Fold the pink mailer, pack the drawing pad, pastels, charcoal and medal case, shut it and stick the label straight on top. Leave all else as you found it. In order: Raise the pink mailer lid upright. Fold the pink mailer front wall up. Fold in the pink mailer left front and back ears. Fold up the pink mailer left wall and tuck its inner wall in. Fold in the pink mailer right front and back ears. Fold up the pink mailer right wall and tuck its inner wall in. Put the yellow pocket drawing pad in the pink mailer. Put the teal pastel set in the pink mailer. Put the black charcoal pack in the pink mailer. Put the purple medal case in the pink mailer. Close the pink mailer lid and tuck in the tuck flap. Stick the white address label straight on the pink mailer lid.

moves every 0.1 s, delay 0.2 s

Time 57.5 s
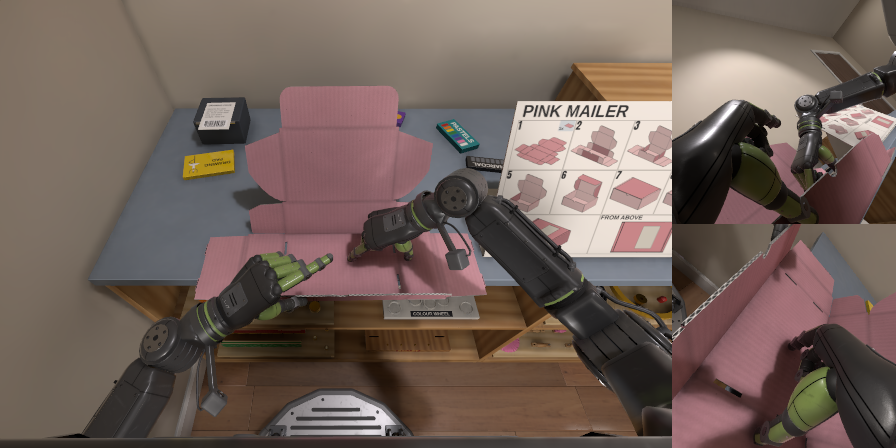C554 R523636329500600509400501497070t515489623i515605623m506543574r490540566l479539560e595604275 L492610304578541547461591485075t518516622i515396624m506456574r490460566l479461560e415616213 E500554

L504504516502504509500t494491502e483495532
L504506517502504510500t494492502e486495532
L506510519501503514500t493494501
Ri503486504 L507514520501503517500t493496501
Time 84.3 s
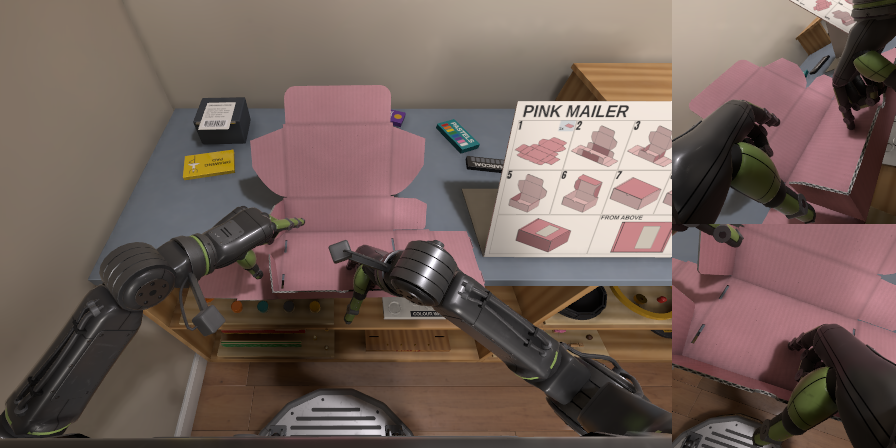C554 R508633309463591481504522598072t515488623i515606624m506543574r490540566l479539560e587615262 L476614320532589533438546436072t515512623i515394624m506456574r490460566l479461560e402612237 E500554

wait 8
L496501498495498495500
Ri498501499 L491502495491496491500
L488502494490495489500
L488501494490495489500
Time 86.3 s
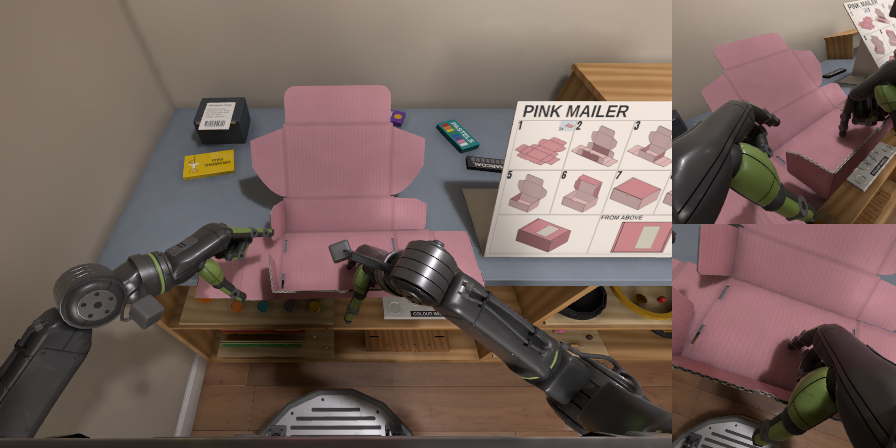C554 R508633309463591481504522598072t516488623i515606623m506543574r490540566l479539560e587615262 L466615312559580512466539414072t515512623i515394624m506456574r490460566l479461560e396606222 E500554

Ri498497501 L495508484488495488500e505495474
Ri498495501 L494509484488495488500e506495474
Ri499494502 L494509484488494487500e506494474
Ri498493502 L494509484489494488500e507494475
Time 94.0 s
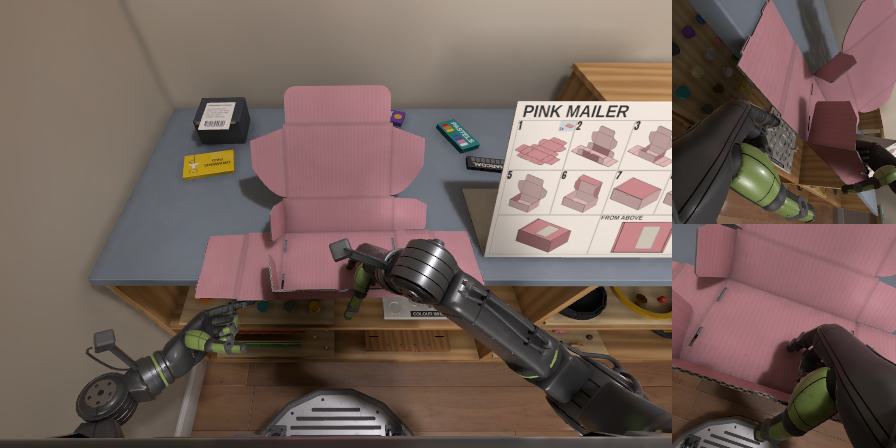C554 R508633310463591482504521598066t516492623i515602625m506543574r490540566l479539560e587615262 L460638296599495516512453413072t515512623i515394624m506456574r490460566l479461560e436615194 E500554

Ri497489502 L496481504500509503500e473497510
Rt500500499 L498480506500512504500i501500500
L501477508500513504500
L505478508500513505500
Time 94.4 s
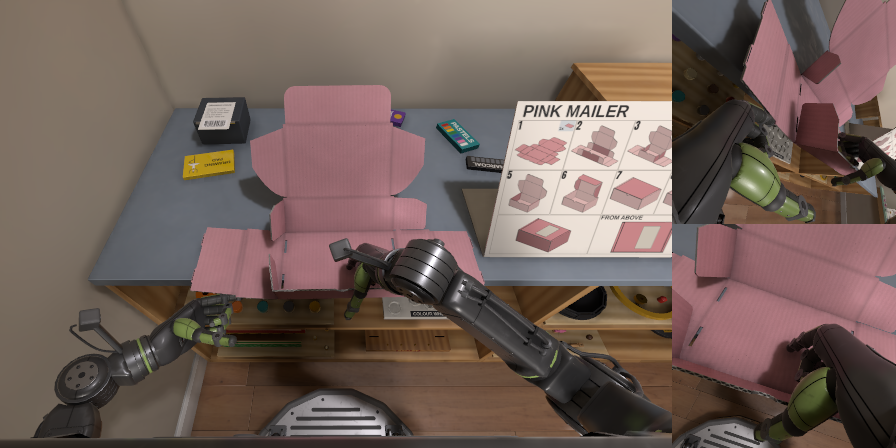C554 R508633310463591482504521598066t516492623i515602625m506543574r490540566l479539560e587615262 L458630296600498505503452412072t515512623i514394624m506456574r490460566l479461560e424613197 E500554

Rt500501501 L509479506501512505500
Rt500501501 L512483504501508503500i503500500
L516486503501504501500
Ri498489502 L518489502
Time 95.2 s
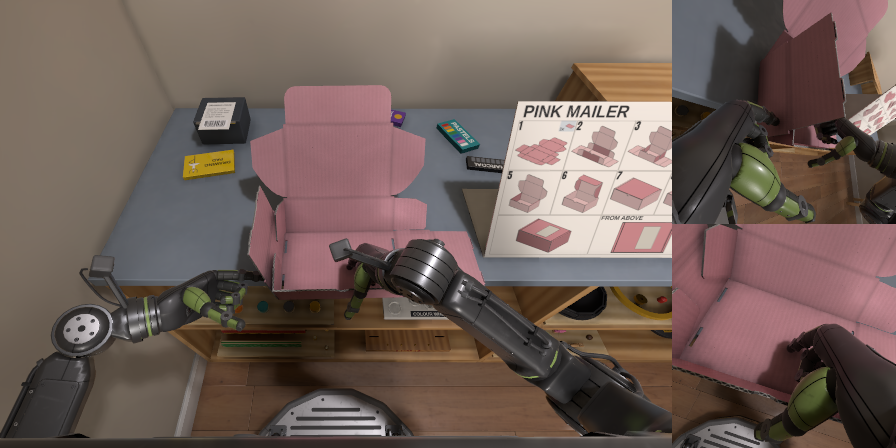C554 R508633310463591482504521598065t516493623i515602625m506543574r490540566l479539560e587615262 L468618298599506485489452413072t515512623i515393623m506456574r490460566l479461560e411613208 E500554

L499500500i502503501
L489505500i501504501
L478511500500500500500i501505501
Rt501500500 L478517499500495498500i500506501
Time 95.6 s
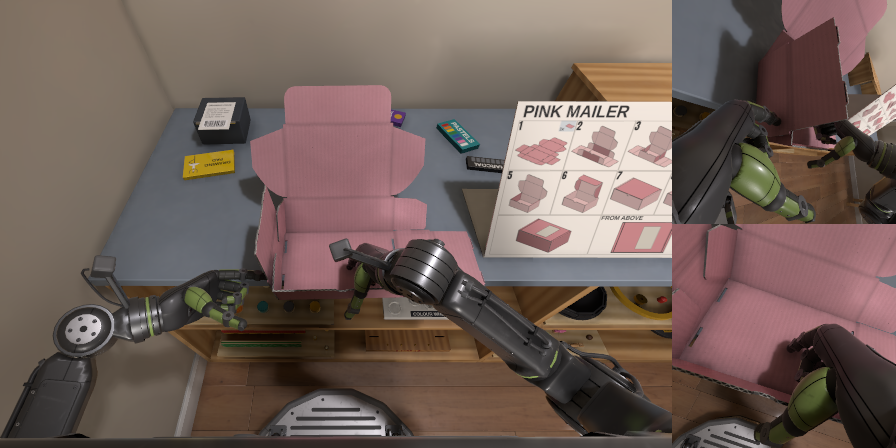C554 R508633310463591482504521598066t516492622i515602625m506543574r490540566l479539560e587615262 L467618298599505485489453412071t515512623i517395624m506456574r490460566l479461560e412613208 E500554

L481520498500491497500i499505501
Ri499489502 L477512502504494501500
L469500507508500507500i498496500
L465494509509504511500i499493499
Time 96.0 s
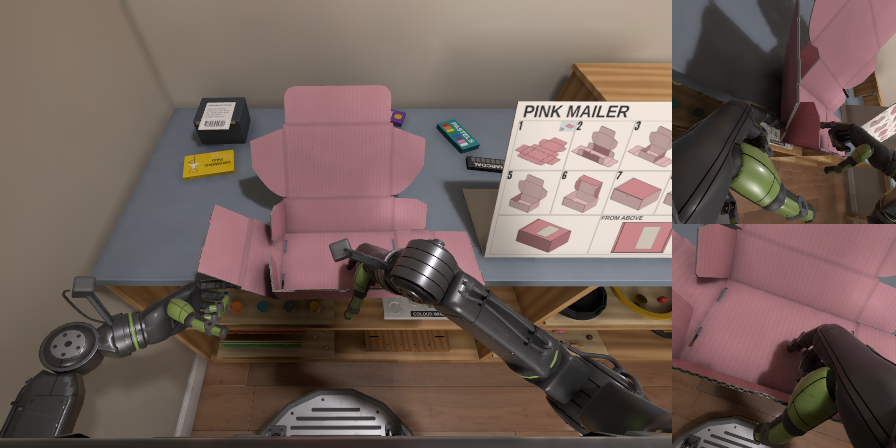C554 R508633310463591482504521598067t516491622i515602625m506543574r490540566l479539560e587615262 L457625298600503493495454411068t515512623i517402625m506456574r490460566l479461560e413612204 E500554

L466494511509505511500
Ri498489502 L475497519509504509500
L485500527507503508500
L489502531506503508500
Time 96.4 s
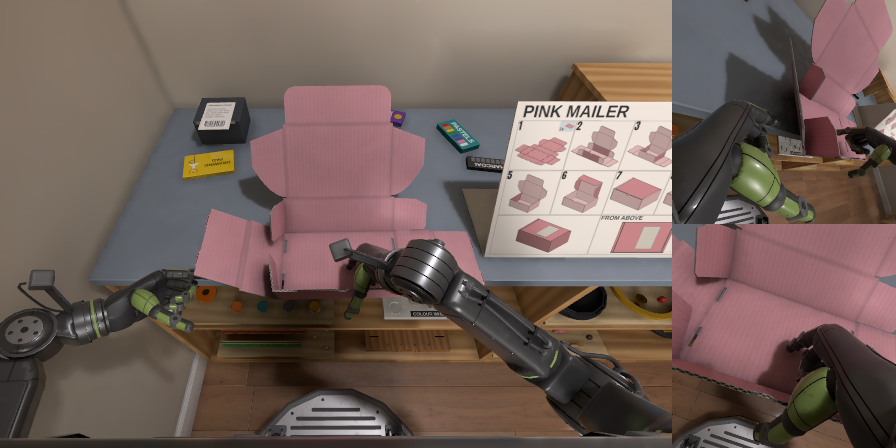C554 R508633310463591482505521598067t516491622i516602625m506543574r490540566l479539560e587615262 L442624302598519490497466406071t515512623i516395624m506456574r490460566l479461560e406610208 E500554

L490501531506502506500i500499500
L497501528504500500500
L504501526501498494500
Ri498489502 L507501524499497491500
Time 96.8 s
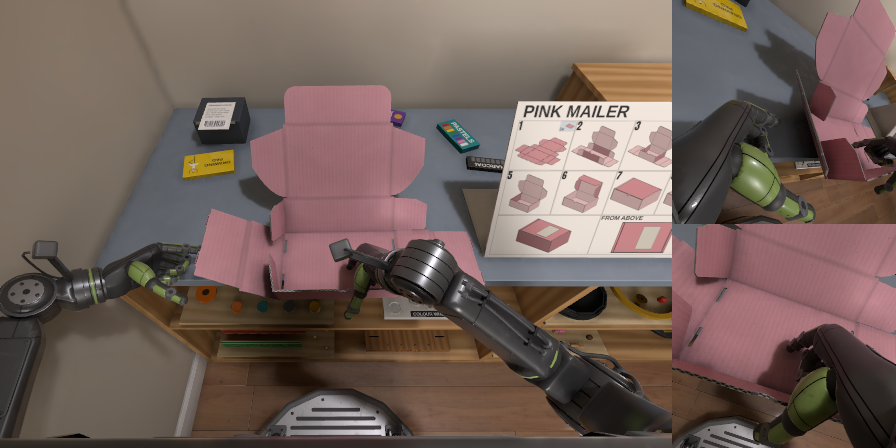C554 R508633310463591482505521598066t516491622i515602625m506543574r490540566l479539560e587615262 L437625315595529488496475403071t515512623i516395624m506456574r490460566l479461560e402611221 E500554

L507501522499497491500
L504501514
L502500505500499499500
hold
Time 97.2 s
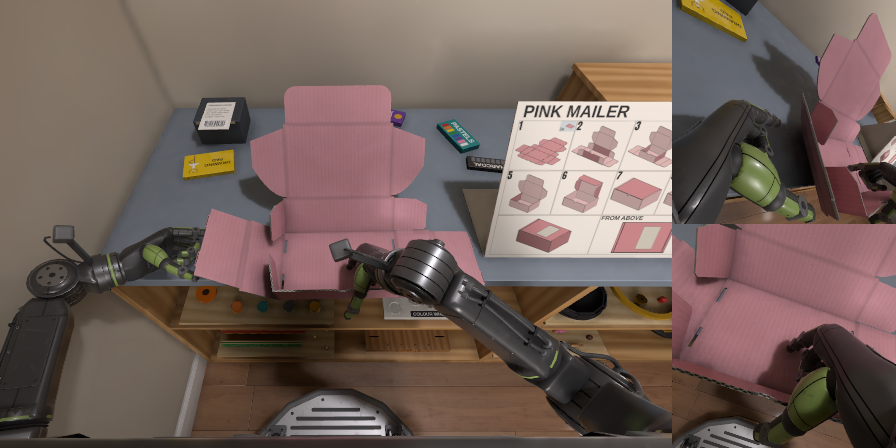C554 R508633310463591482504521598066t516491622i515602625m506543574r490540566l479539560e587615262 L439625324598517491496475403071t515512623i516396624m506456574r490460566l479461560e405614230 E500554

hold
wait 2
L500499500
L500499499
hold
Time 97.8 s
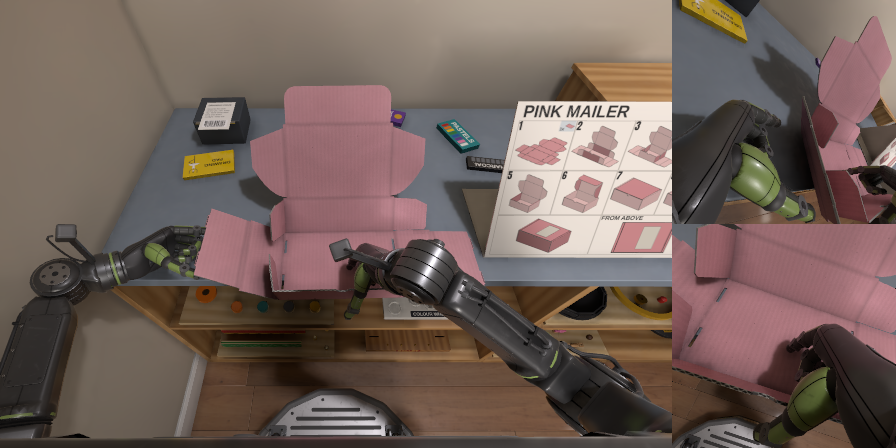C554 R508633310463591482504521598066t516491622i515602625m506543574r490540566l479539560e587615262 L439625325598517492496475403071t515512623i516396624m506456574r490460566l479461560e406615231 E500554

hold
hold
hold
hold
hold
hold
hold
hold
hold
Ri497489502
hold
hold
hold
Ri498489502
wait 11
Ri499489502
hold
hold
hold
hold
hold
L507498509497500500500
L513497518494500500500
Ri498489502 L515497521493500500500
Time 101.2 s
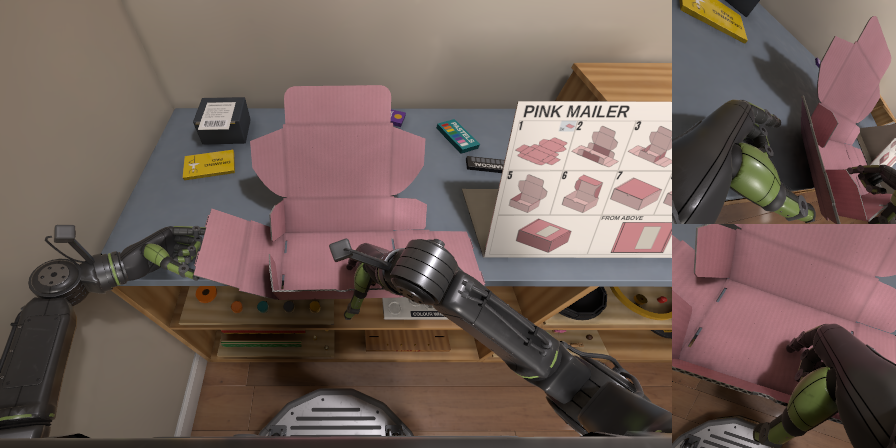C554 R508633310463591482504521598066t516491622i516602625m506543574r490540566l479539560e587615262 L439625325598517492496475403071t515512623i516396624m506456574r490460566l479461560e406615231 E500554

L514497520493500500500
L514494520491500500500
L514493519489500501500
L513492519489499501500
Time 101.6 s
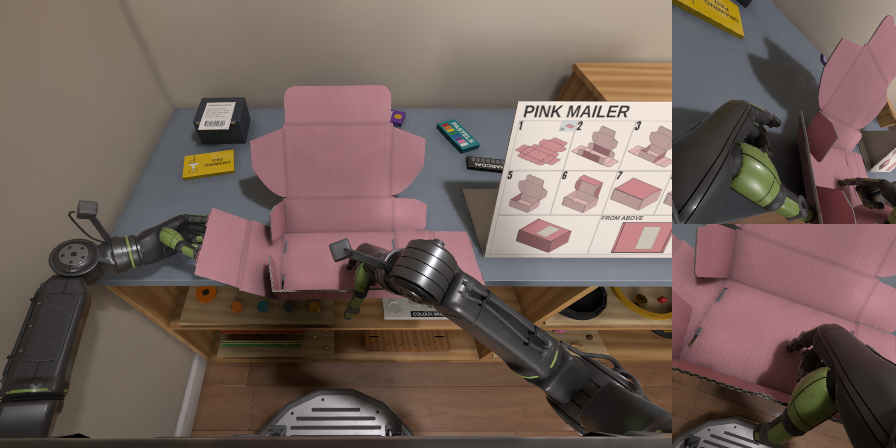C554 R508633310463591482504521598066t516491622i516602625m506543574r490540566l479539560e587615262 L445624333598515490496466406071t515512623i516396624m506456574r490460566l479461560e405614239 E500554

L514493519489499500500
L520495518489499500500
L526498516490499500500
L530501510
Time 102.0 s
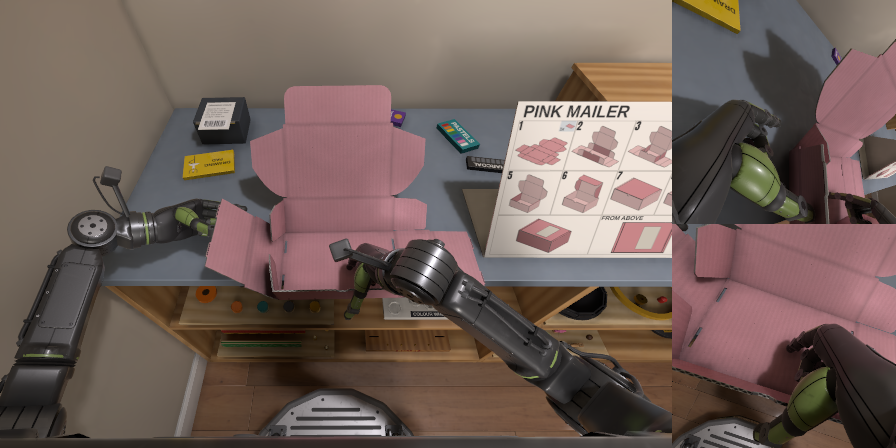C554 R508633310463591482505521598066t516491622i515602625m506543574r490540566l479539560e587615262 L451621341598513488496451413071t515512623i516396624m506456574r490460566l479461560e405612250 E500554

L530502505
L528502502502500500500
L525501500
L524501498501500501500
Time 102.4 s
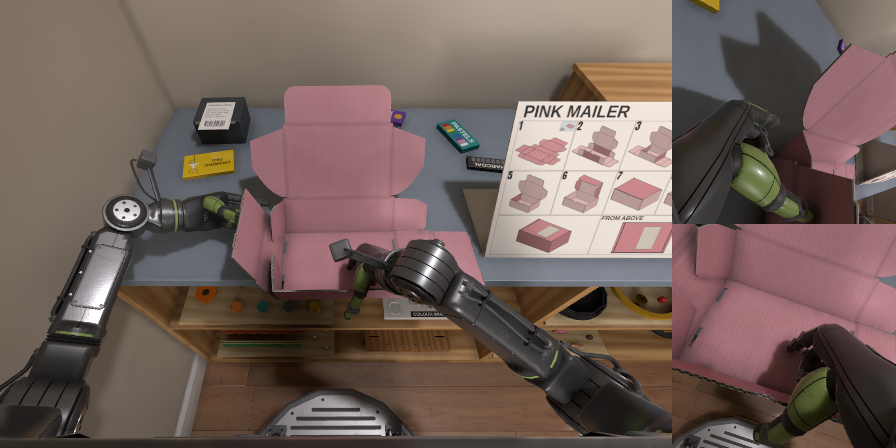C554 R508633310463591482504521598066t516491622i515602625m506543574r490540566l479539560e587615262 L463621346598512487496443418071t515512623i516396624m506456574r490460566l479461560e409613256 E500554

R500509496494501500500 L523500495
R498508497492506502500 L515499492t499499500
R496507499491511503500 L507499488t499499499
R495507500490514504500i498490502 L504499486t499498500
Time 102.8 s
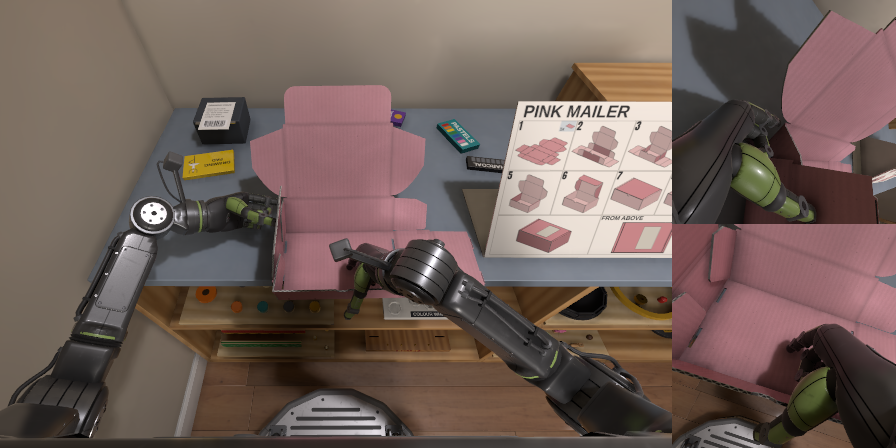C554 R508633310462591482505521598066t516491622i515601625m506543574r490540566l479539560e587615262 L473621345598513487496445417071t516512623i516396624m506456574r490460566l479461560e413615256 E500554

R495507499490514505500 L504499486t498497500
R495507500490514506500 L504499487t498496501i499499499
R494507501490514506500 L504499487
R493507501490515505500 L504500489501500500500t497499501
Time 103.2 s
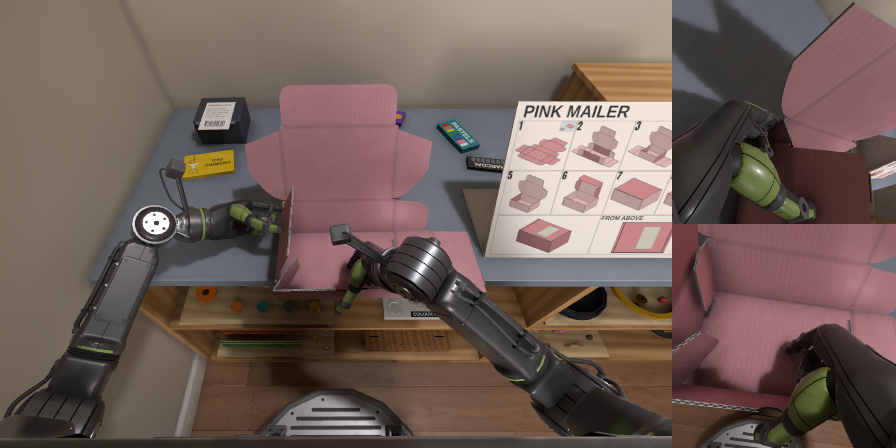C554 R506632311453587485522528593065t516491622i515599625m506543574r490540566l479539560e582618260 L475621340598513488497445417069t517509623i516395624m506456574r490460566l479461560e412616252 E500554

R493507500490516505500 L505502492502500500500
R492507499490516506500t502500501 L506502493502501500500
R492507500490514506500t505501501i499498500 L506502493503501500500t496501499i499498499
R493507499492509504500t507502501e488503499 L505504494507501500500
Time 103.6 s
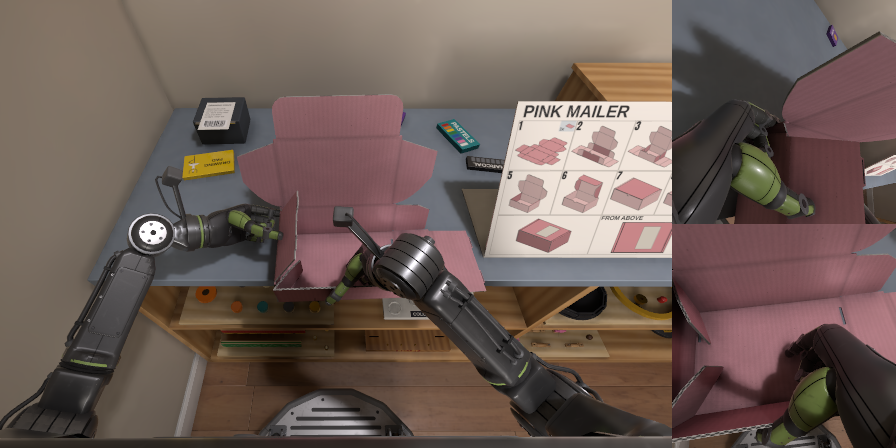C554 R504631313444582491540537584062t512492622i515594626m506543574r490540566l479539560e575620258 L475620337598513488497446416066t517507624i515395624m506456574r490460566l479461560e411616248 E500554

Rt509502501i499501500 L504507496512500501500
Rt510501501i500503500l499499500 L502508497513500501500t495500500i500497499
Rt510500500i500504499 L501508498512500501500t492500500
Ri500506499 L500508499511500501500t490500500
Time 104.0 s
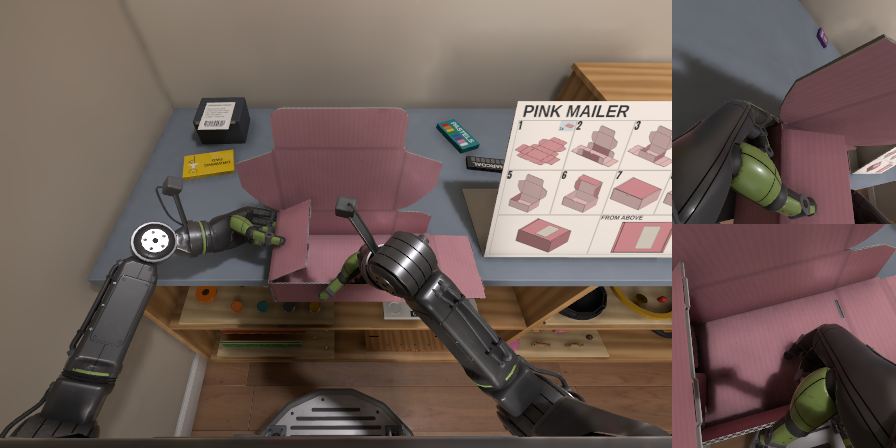C554 R502630314439579495549543576061t510491622i514590627m506543574r490540566l480540560e571621258 L476621335598514489496455411067t520507623i515396624m506456574r490460566l479461560e413618245 E500554

Ri500507499 L499508499510500501500t488501499i501500500
Rt507501501i500507499l498498500 Lt487501498
Ri500508498 L499505500t485501498i500501500
Rt506502501i500509498 Li500501500
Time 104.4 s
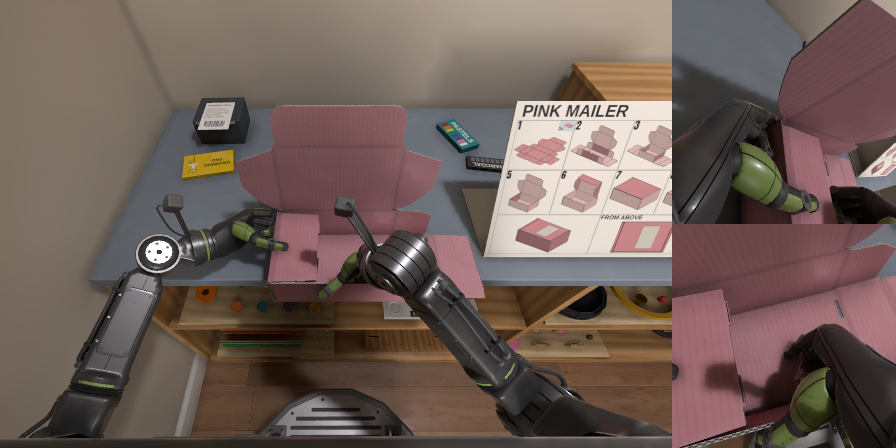C554 R502630314439579494549543576062t513490622i515590627m506543574r490540566l480540560e571621258 L476623335598516491497470405066t522505624i515393623m506456574r490460566l479461560e415619242 E500554

Ri500509498 Lt484501498
Lt486501499
Ri501509498l498498500 Lt485500499
Lt483500499
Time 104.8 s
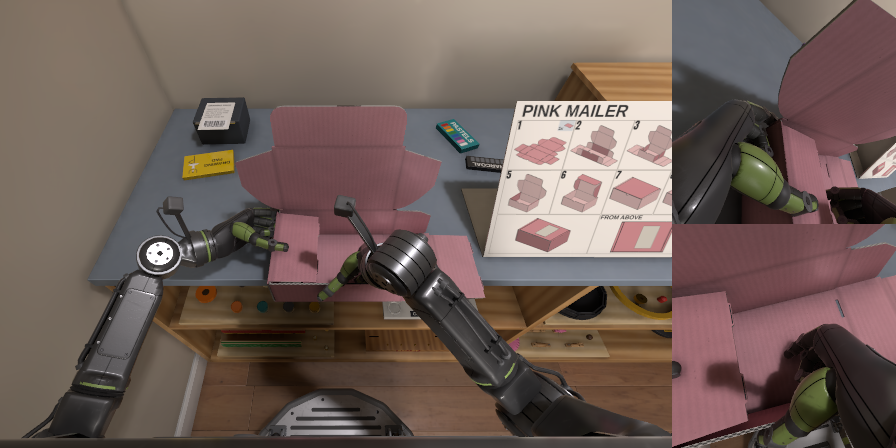C554 R502630314439579494548543576063t511490622i515592626m506543574r490540566l479540560e571621258 L476623335598516492497471404065t521505624i515395623m506456574r490460566l479461560e415620242 E500554

Ri501509498 Lt481499498
Lt480500498
Lt480500497
Ri501507499
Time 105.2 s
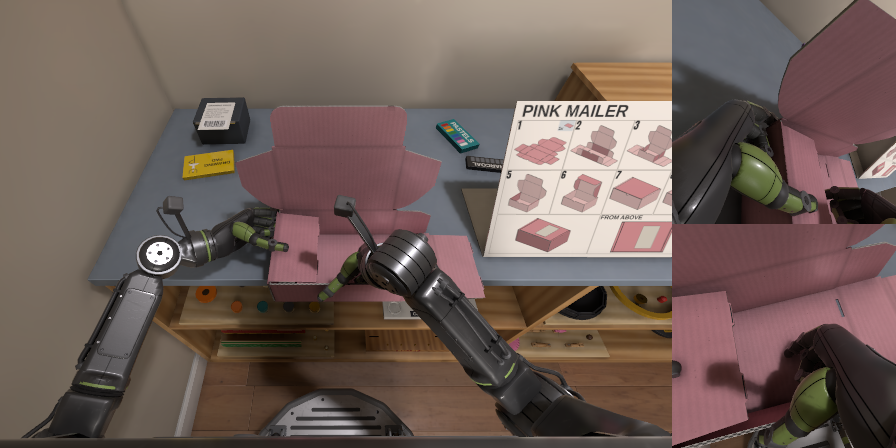C554 R502630314439579493548544576063t511490622i516593626m506543574r490540566l479539560e571621258 L476623335598516492497470405065t520505624i515395623m506456574r490460566l479461560e415620242 E500554

Lt481500497
L498506499502502500500t484500498
Ri500506500 Lt487501498
R498505501497502501500l498498500 Lt489501498
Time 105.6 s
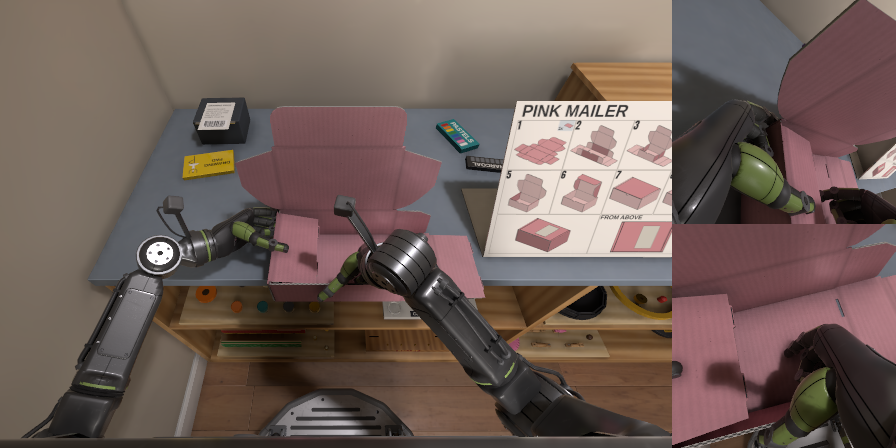C554 R502630314439579493548544576063t511490622i516593626m506543574r490540566l479539560e571621259 L476623335598516493498470405065t518505624i515395623m506456574r490460566l479461560e415620242 E500554

R498499500497499501500 L499506500t490501498m500501500
R499488500497498502500 Lt487501498
R500471502i501507498e499491523 Lt488500499
R500462503500499501500i500506498e500486534 Lt489500499
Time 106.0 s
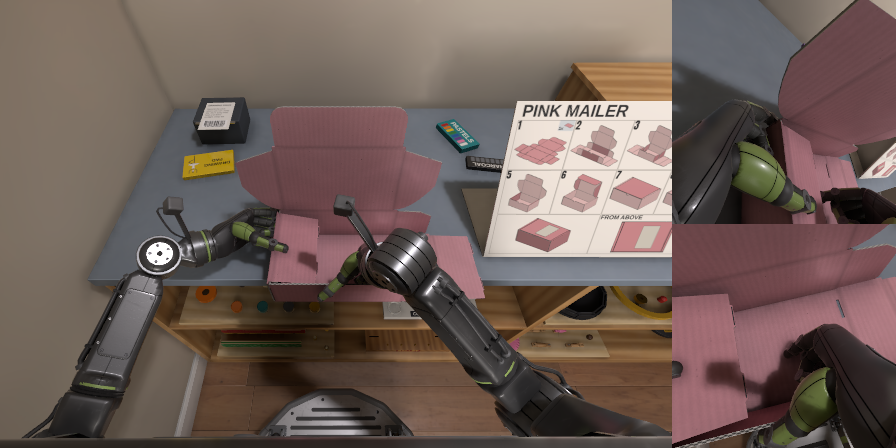C554 R502630313439579491547544577063t512490622i516593627m506543574r490540566l479539560e571621259 L477623335598516492497471404066t520506624i515395623m506456575r490460566l479461560e415620241 E500554

R495469506503496500500t501499500i500506498l501501500e503485532 Lt490500499
R490480510506494500500t498497501i499505499e504485526 Lt492500499
R489484512508493500500t497497500l501501500e502488520 Lm500499500
R491486510507493500500t498498500 Lt492500499
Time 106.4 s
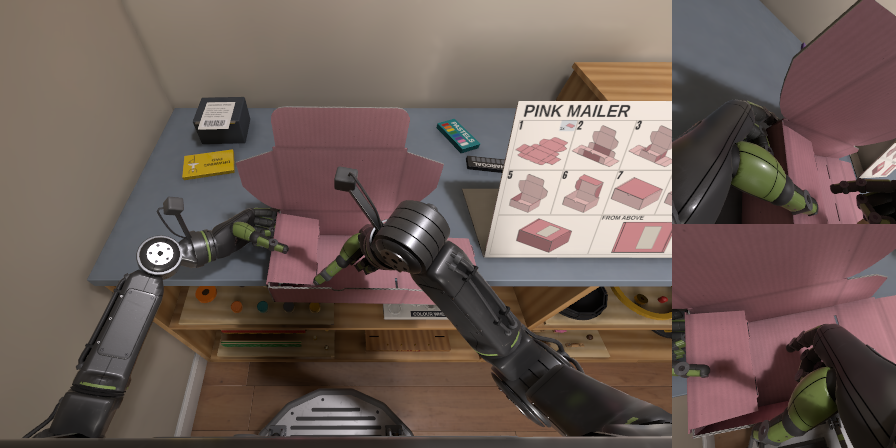C554 R501617314439578490543544579067t518491623i516603624m506543574r490540566l477538560e571616270 L477623335598516492497471404067t520508624i515395623m506457575r490460566l479461560e416620241 E500554

R495491505t499499500
R499497501501499500500
hold
hold
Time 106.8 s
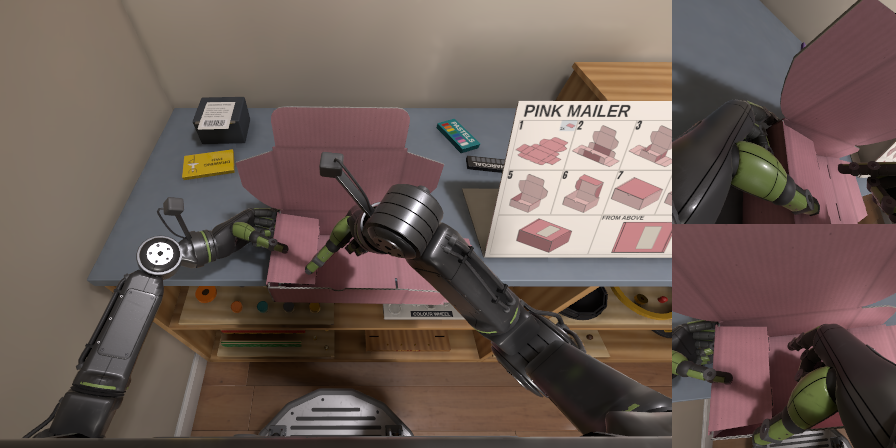C554 R497612318440579492536536586072t516488623i515606624m506543574r490540566l478539560e571612276 L477624335598516491496471404068t522508623i515395623m506456574r490460566l479461560e416620241 E500554

hold
hold
hold
Lm500500499
hold
hold
hold
Lm500500501
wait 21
R495499504505494500500t500503501i500497501
R491499507511489499500t500508502i500492502m500500499r500500499l501500499
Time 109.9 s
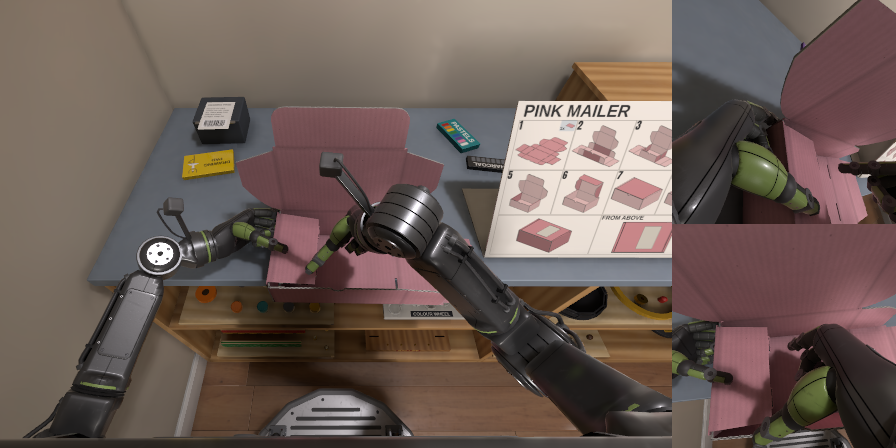C554 R497612319440579492536536586072t515488623i515606624m506543574r490540566l478539560e571612276 L477624335598516491496471404068t522508623i515395623m506456574r490460566l479461560e416620241 E500554

R490500508512488499500t500504501i500496501m500501500r500501500l501500500
R489500509512487500500t500506500i500493500
R489500509513487500500i500495500r500500501
R489499509513488500500t500504500i500495500 Lm500501500
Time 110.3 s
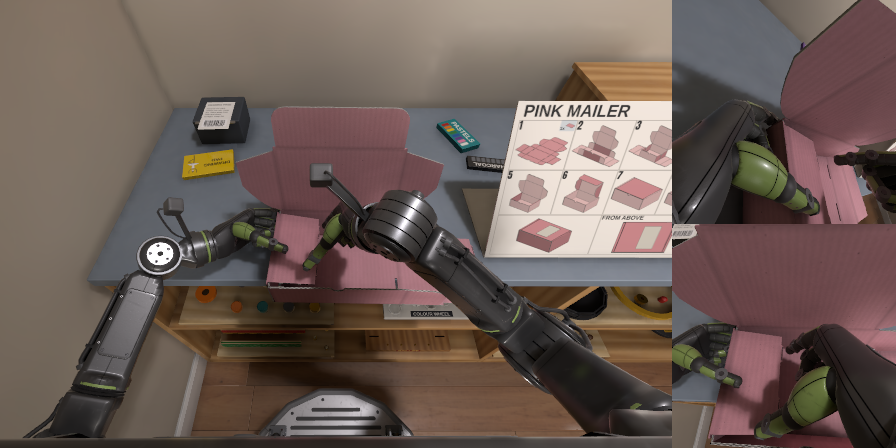C554 R493612322441581495522523595063t515494625i515599625m506544574r490540566l479539559e574611277 L477624335598516491496471404068t522508623i515395623m506456574r490460566l479461560e416620241 E500554

R489499509512488500500t500505500i500496500m500499500
R490502508511488500500t500505501i500495501
R494513504507493500500t500514501i500486501m500500497r500500497l500501498
R499524501t500502500i500499500m500501500r500500499l500501500
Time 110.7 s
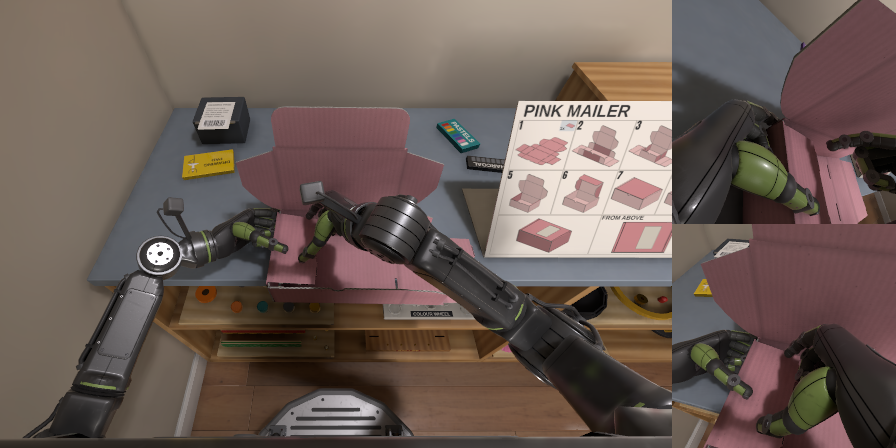C554 R488612326443582499503504600053t515500624i515592625m506544574r490540567l479539560e577610278 L477624335598516491496471404067t522508623i515395623m506457574r490460566l479461560e416620241 E500554

R499525500501500501500t500505500i500495500m500500499r500500499l500500499 Lm500499500
R497521501500500502500t500495499i500506499m500500502r500500501l500500501e504504490
R493520502500500503500t499496499i500506499
R491521503i499507499m500500501l500500501
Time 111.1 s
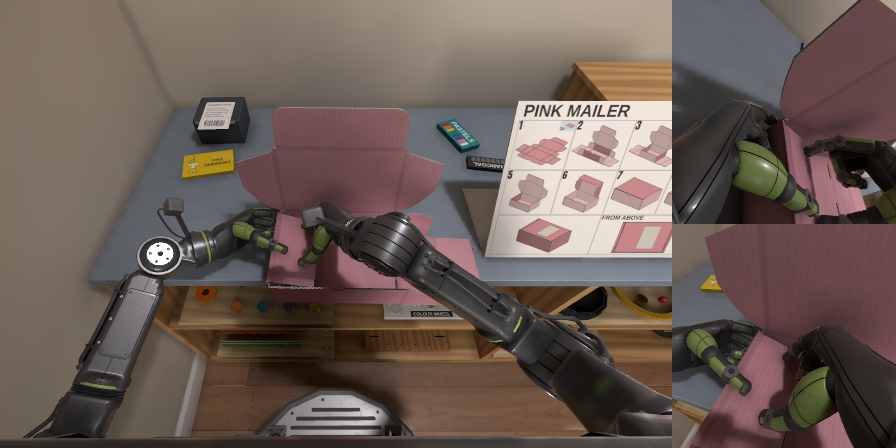C554 R487621327442581500499499600044t516506625i515586626m506544573r490540565l479539559e579612274 L477624335598516491496471404068t521509623i515395623m506457574r490460566l479461560e416620241 E500554

R490519504499500502500i499506499 L499501500499500500500
R490515504499500503500t500501500 L499500500496500500500
R492510503t500501500i500502500 L498497501490500500500e497498507
R495506501 L498494502486500500500t497499500
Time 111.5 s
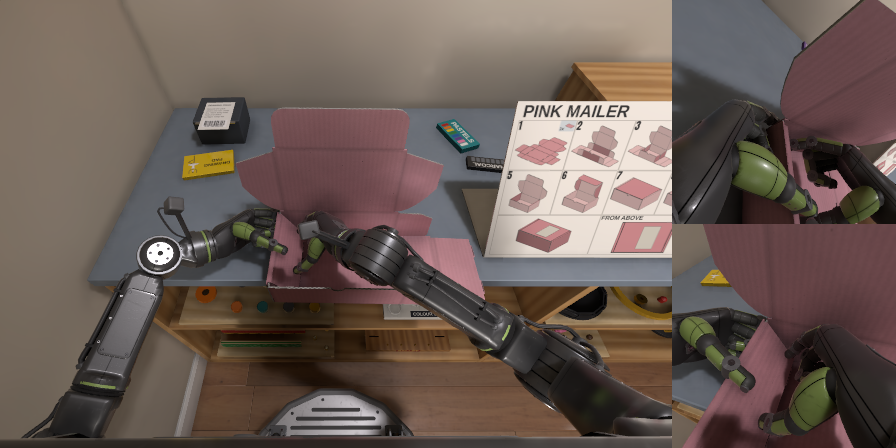C554 R483629329439579500499499600051t515502624i514592625m506544574r490540566l479539560e578614271 L477624335598516491497469405069t519509623i515395623m506456574r490460566l479461560e416619241 E500554

R495503499i501499500 L499494501490498499500
R494503499 L500496498496496499500t503503501m500500499
R492502499i501498501 L502498497499497500500t501504500
R490501499i501498501 L505499498t499503500
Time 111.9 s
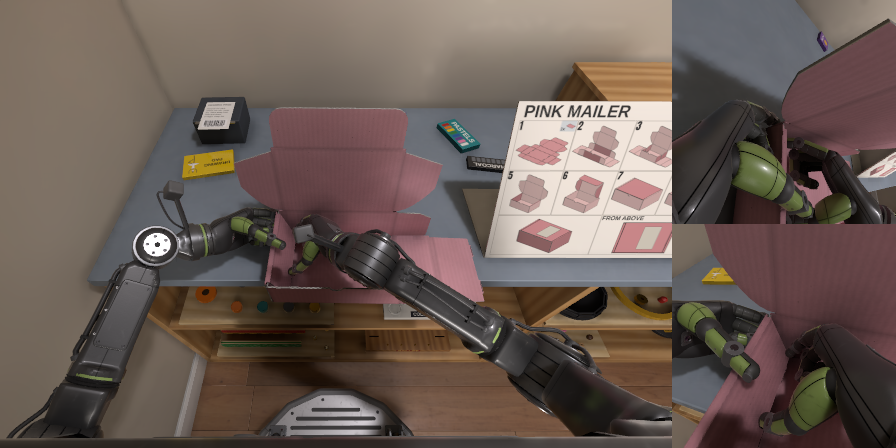C554 R480632329438579500499500600051t515503624i514594625m506544574r490540566l479539560e576615269 L476622335599514491498455411068t515508623i515395623m506456575r490460566l479461560e414618243 E500554

R486500499i501497501 L507500498
R484498499 L508499498
R485497498t503501501i504497501 L509499497m500501501
R490496498i505498501 L508500497501501499500
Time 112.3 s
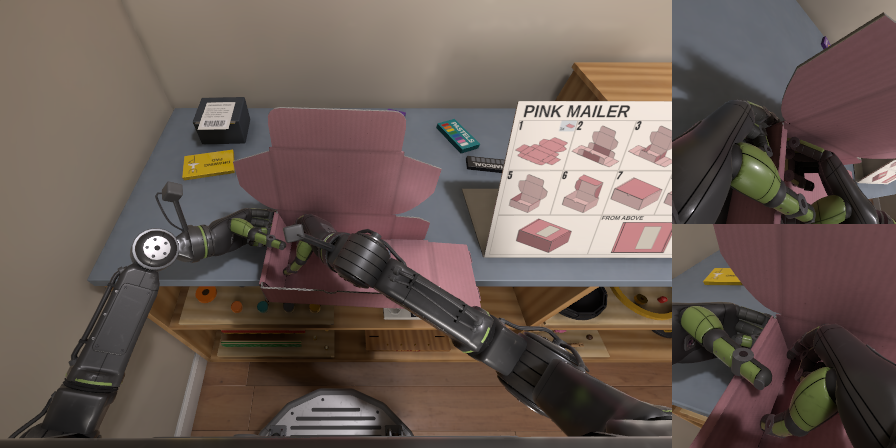C554 R477632330439579501500499600051t513502624i512592625m506544574r490540566l479539560e573616270 L476622335599515494501455411072t515512623i515395623m506456573r490460566l479461560e414618242 E500554

Ri505497501 L505502497507501500500
R496498499i506497501 L505505495514502500500m500501502
R496499499t501502500i503496501 L505507494515502500500
R497500498t501507500i503492501m500500498r500500498l500500498 L506508495513501500500t498500500m499500502
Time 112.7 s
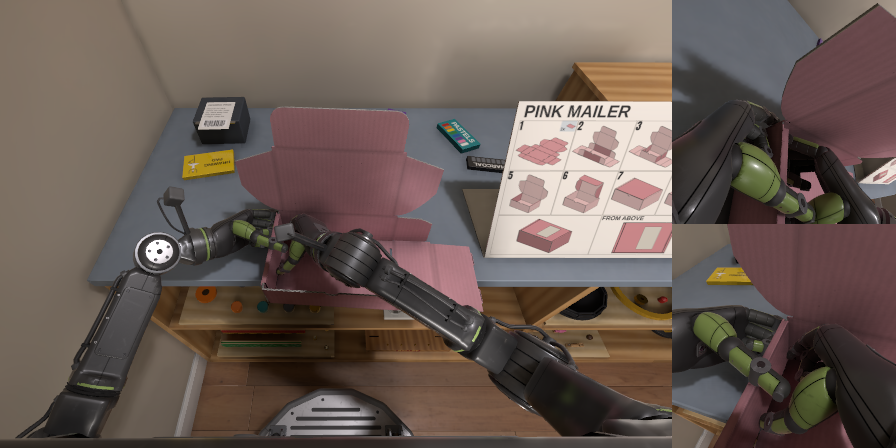C554 R475632330439579500501500600050t514503625i513592625m506544574r490540566l479539560e570616270 L477623335599516495501461408071t515512623i515395623m506457573r490460566l479461560e415619241 E500554

R497500498t501512500i502487501m500500497r500500497l501500497 L506509495512501500500t493500500m499499502
R497501499t501510500i502488500m500500497r500500497 L506510495511501500500m499499503
Rt502504500i503490500m500500497r500500497l501501497 L506509496508501500500m500499503
Rt502499500i503494500m500500497r500500497 Lt482500500
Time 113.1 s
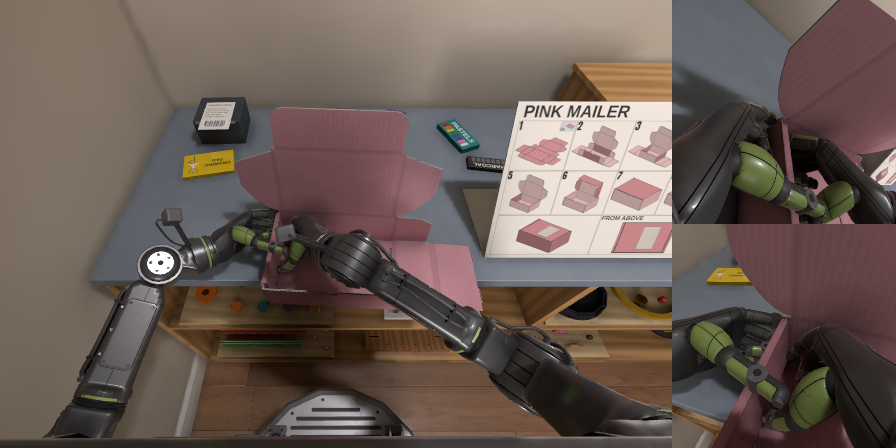C554 R475632330439579501501499600043t514510625i513590625m506544572r490540563l479539557e570616270 L476624334599517497501479402071t530513623i515395623m506457573r490460566l479461560e418620237 E500554

Rt502496500i503495500m500500497r500500497l500500498 Lt479500500
Rt501495500i502496500m500500497r500501498l500501498 Lt476501499m500498503
Rt501495500i502497501m500500499r500501500l500501500 Lt474501499
Rt501496500i502497501m500500501r499501501l500500501 Lt471501498
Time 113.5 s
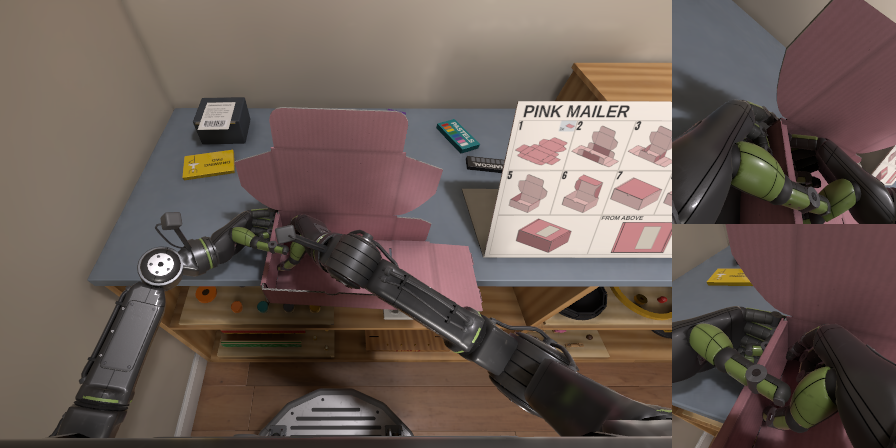C554 R475633330439579501500499600043t514510625i513590625m506544568r490540560l479540554e570616271 L476624335599517498501482402070t532511623i515395623m506457574r490460566l479461560e418621237 E500554

Ri503498501m500500503r499500502l500499502 Lt470501497
Rt502498500r500500502l500499502 Lt470501497
Rt501498500m500500502r500500502l500499502 Lm500499504
Rm500500502r500500502 Lt472500497
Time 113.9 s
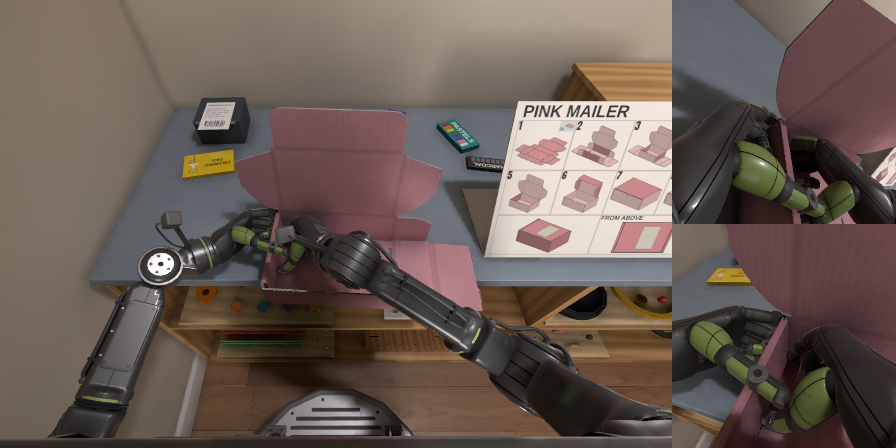C554 R475633330439579501500499600047t514506624i513591625m506544569r490541561l478540555e570616270 L476624335599517498501481402072t528513623i515395623m506457573r490460566l479461560e418621237 E500554

Rt501499500
Rt501500500i502497500 Lt474499498
hold
Rm500500499 Lt475499498
Lt476499498
Rt501499500
Ri503498501m500500501 Lm500499505
Rl501500501
Rr500500501 Lt479499499
hold
Lt481500499
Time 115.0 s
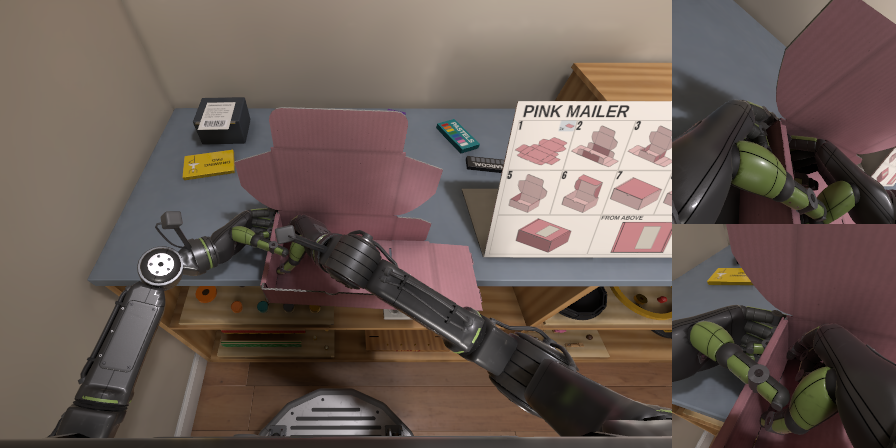C554 R475633330439579501500499600048t514505624i512591625m506544572r490541564l479539558e570616271 L476624335598517498502481402073t528513623i515395623m506457574r490460566l479461560e418621237 E500554

Ri502497500
Lt482500499
hold
Ri503498501 Lt483500499
Lt483499500
Lt484498500
Rt501499500 Lt484498501
L507510496502501500500t484497501
Rt501500500i503497500 Lt483497501
Lt482497501
Lm500500504
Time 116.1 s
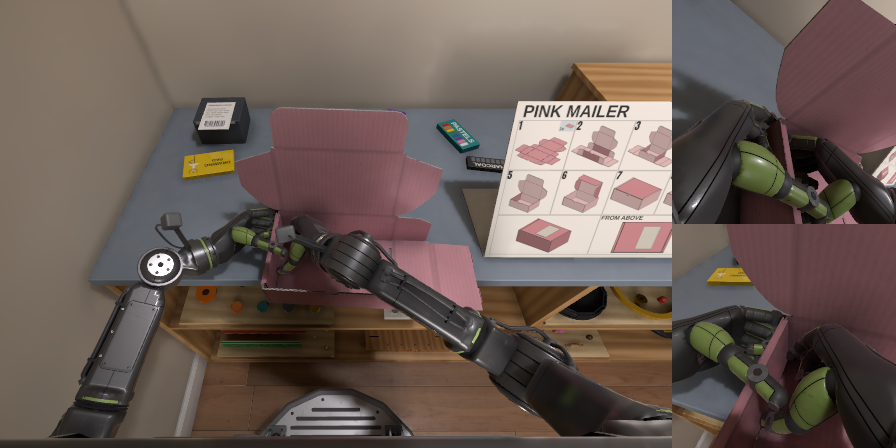C554 R475633330439579501500499600048t514504624i512591625m506544572r490541564l479539558e570616271 L476624335598518498501482402074t531515622i515395623m506457574r490460566l479461560e418621237 E500554

Lt481496501
Rt501499500
Ri502498501 Lt480496500
Lt480497500
Ri503498501m500500501 Lt480498500
Lt480498500m499500503
Ri503497500 Lt479498501
Rt501500500
Rm500500499 Lt478497501m500500503
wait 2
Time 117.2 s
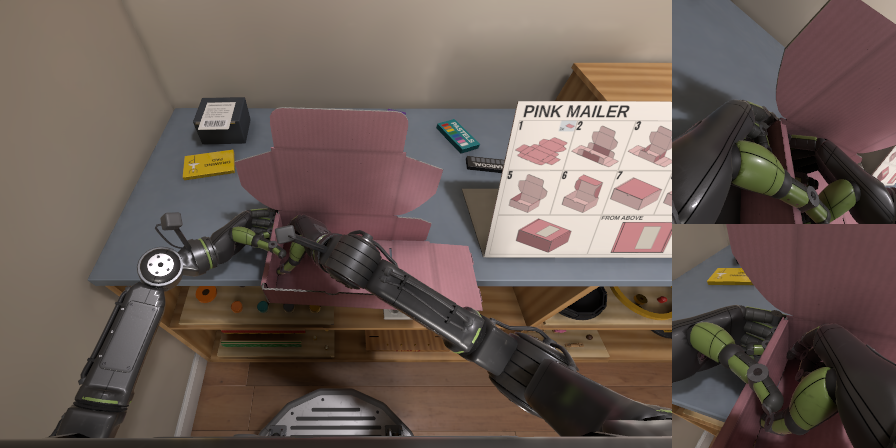C554 R475633330439579501500499600049t514504624i512591625m506544572r490541564l479539558e570616271 L476624335598518498501482402078t530519619i515395623m506457574r490460566l479461560e418621237 E500554

Rt501499500 Lt477497500
Rm500500501
hold
Lt476496501
Ri502498501 Lt476496501m501500503
L507509496
R498499499i503499501r500500501l500500501 L507507497498501500500t475497500
R498499498t501497500i503501500m500500501 L506505497494501499500t475497500m500500502
R498499498t501496500i503502500r500500501l500500501 L506503498493501499500t477496500
R498499498m500500501 L506501498492501499500t479496500
